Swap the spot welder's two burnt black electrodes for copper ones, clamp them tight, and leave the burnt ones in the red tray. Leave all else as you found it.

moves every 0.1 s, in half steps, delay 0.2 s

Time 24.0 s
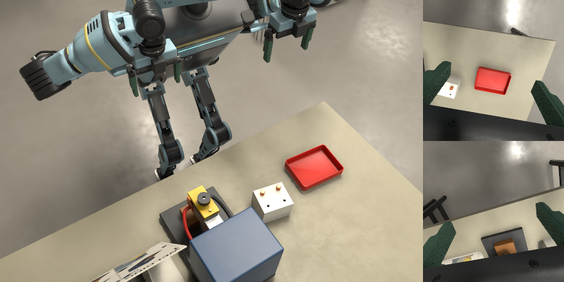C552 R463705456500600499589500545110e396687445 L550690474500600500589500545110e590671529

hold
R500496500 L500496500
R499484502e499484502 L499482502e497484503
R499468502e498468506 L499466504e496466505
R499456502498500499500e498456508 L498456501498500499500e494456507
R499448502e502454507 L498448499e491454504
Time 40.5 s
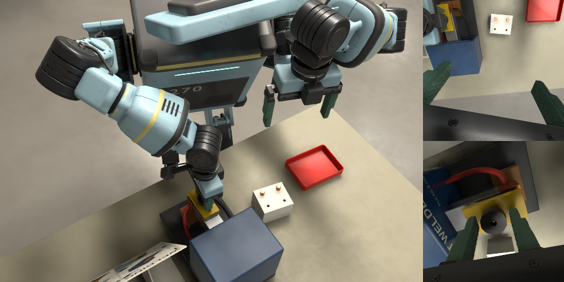C552 R496733385501600500468500595043e432638402 L541660389500600500598500521110e590642436

R500500500500498500482
hold
hold
hold
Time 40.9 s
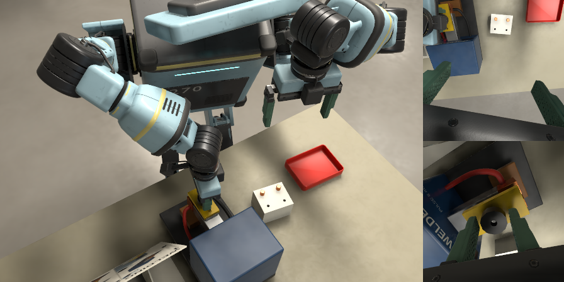C552 R496733385501600500470501595033e432638402 L541660389500600500598500521110e590642436

R500500500500498500500
R500500500500464500500e476532476
R500500500500422500490e458560458
R500500500500402500500
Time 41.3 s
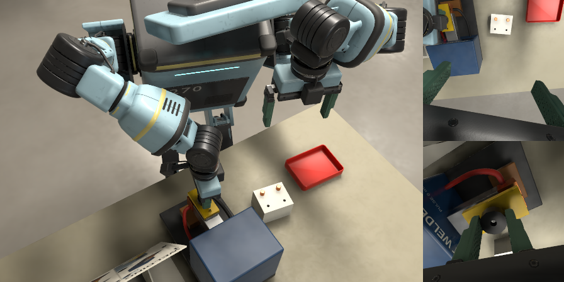C552 R496733385500600500460500592032e430641400 L541660389500600500598500521110e590641436

R500500500500398500500
R500500500500398500500
R500500500500396500500
R500498500500396500500
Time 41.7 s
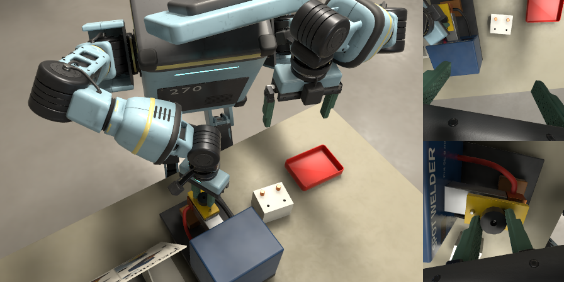C552 R496733385500600500408500539032e425650395 L541660389500600500598500521110e590641436

R499498502500398500500e491522491
R499498502502398501500e493518492
R499498502502396501500e493520490
R499498502500396500500e493520492
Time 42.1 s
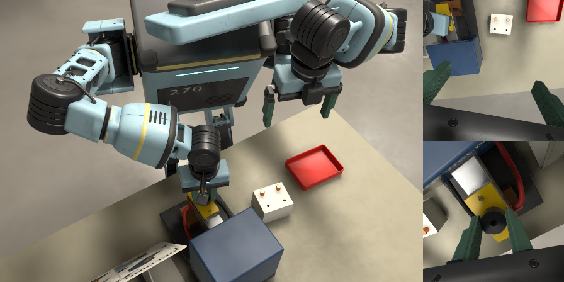C552 R497733385500600500407500462032e422656392 L541660389500600500598500521110e590642436

R498498499500396500500e493522492
R497498501500398500500e494522493
R497498501500396500500e496518494
R497498501500398500500e496518494
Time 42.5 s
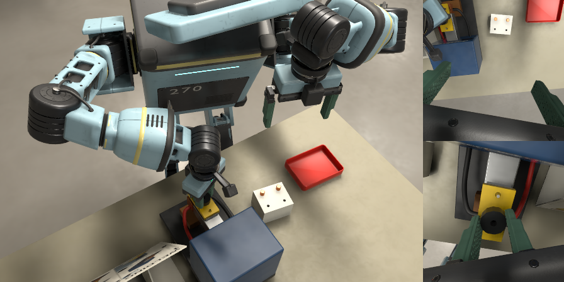C552 R497733385500600500453500412032e421659391 L541660389500600500598500521110e590642436

R498498499500398500500e496520494
R498498499500396500500e498518495
R498498499500398500500e495516496
R498498499500398500500e497514496
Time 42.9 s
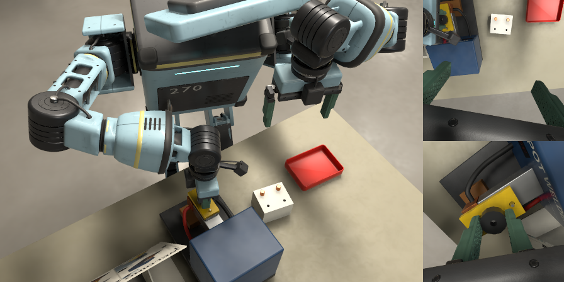C552 R496733385500600500539500408032e420665389 L541660389500600500598500521110e590641436

R498496499500398500500e497514496
R498496499500396500500e497514496
R498496499500396500500e500512496
R498496499500396500500e499512497
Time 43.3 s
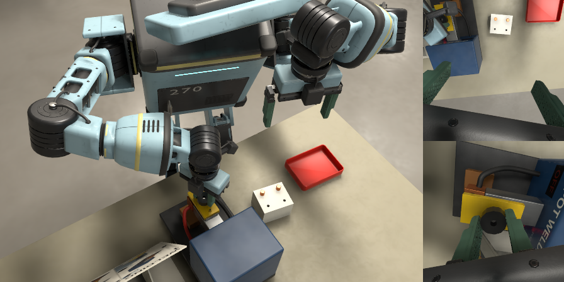C552 R496733385500600500588500453032e420667388 L541660389500600500598500521110e590642436

R498496499500396500500e499512497
R498496499500398500500e499514497
R498496499500398500500e496510498
R498496499500398500500e498506499
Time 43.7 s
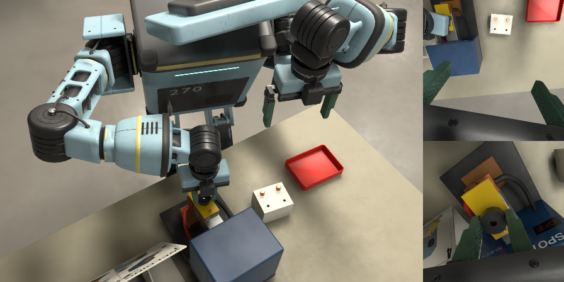C552 R496733385500600500596500530032e419671387 L541660389500600500598500521110e590642436

R498496499500398500500
R498496499500430500500
R498496499500474500500
hold
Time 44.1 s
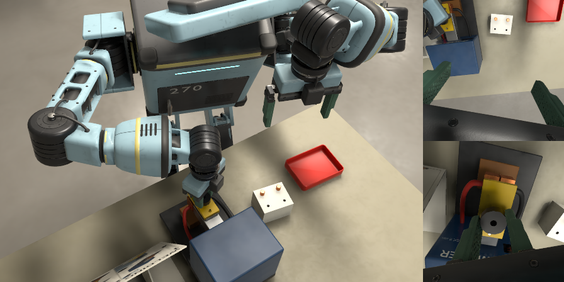C552 R496733385500600500547500588032e419674387 L541660389500600500598500521110e590641436

hold
R500500500500500500500
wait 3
R500500500500500500515
R500500500500500500510
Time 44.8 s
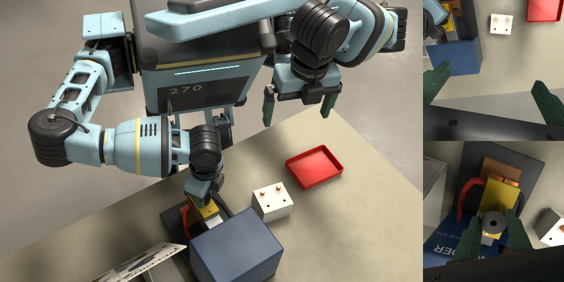C552 R496733385500600500545500589032e419674387 L541660389500600500598500521110e590641436

hold
hold
R500500500500512500500
R500498500500550500500
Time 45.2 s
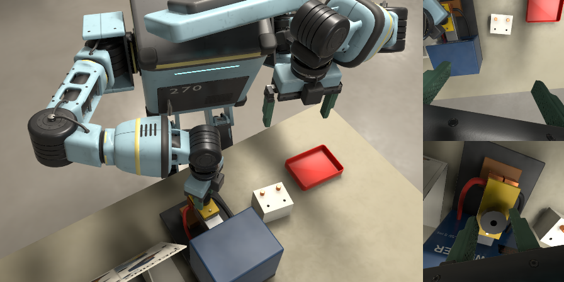C552 R496733385500600500545500589042e419674387 L541660389500600500598500521110e590641436

R500498500500588500500
R500500500500604500500e501486503
R500500500500606500500e503482504
R502500501500606500500e501486503
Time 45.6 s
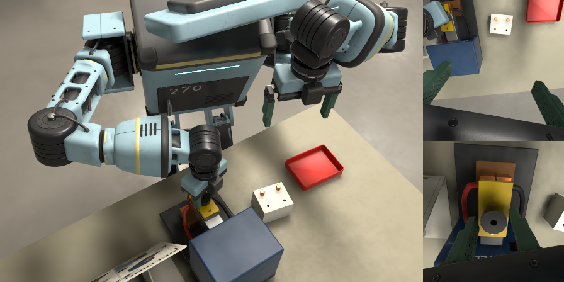C552 R496733385500600500580500560042e419672387 L541660389500600500598500521110e590641436

R500502500500606500500e501488503
R500500500500608500500e501486503
R500500500500606500500e501484503
R500500500500604500500e501486503
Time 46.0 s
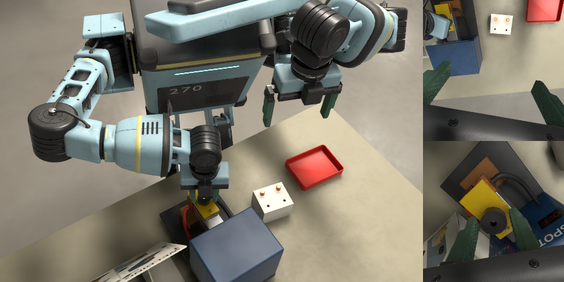C552 R496733385499600500599501483042e420669388 L541660389500600500598500521110e590641437

R501498498498604499500e502482505
R500502500500606500500
R499502502500606500500
R500498500500606500500
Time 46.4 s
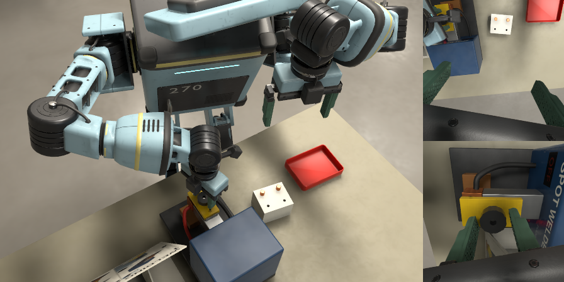C552 R496733385500600500564500424042e420666389 L541660389500600500598500521110e591641437

R500498500500606500500e504480506
R500500500500606500500e506476507
R502500501500606500500e506478507
R500500500500606500500e506478507
